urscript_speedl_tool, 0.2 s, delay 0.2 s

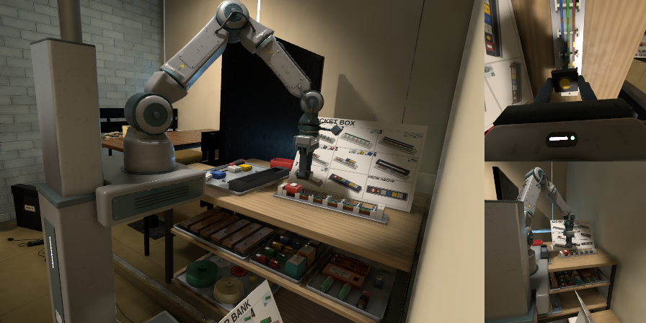R 220 224 888, 0 100 0, -50 0 -87, 48. Base. Camera 323, 1 22 97, 100 -5 0

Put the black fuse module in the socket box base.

speedl(in_tool([0.003, 0.005, 0.019, 0.00, 0.00, 0.00]), a=5)
rq_move(166)
set_base([0.000, 0.000, 0.00])
